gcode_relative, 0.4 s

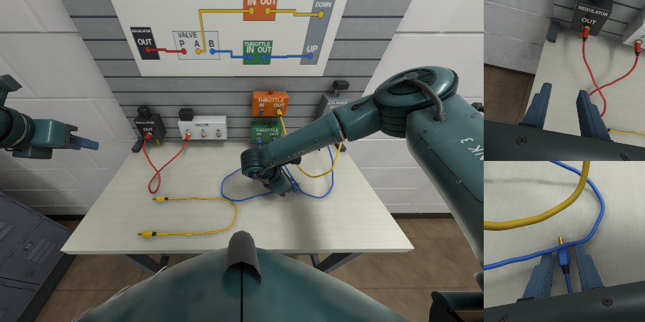R 442 -170 16, 21 -68 -70, -96 -29 0, 29. L 425 396 201, 63 2 -78, 1 -100 -1, 34. Base. Head 0 45. Camera 110 0 456, 71 0 -70, 0 -100 0

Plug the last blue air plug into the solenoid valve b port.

T1 G91 G1 X0.5 Y-0.1 Z-0.1 A0.0 B0.0 C0.0 S18.7
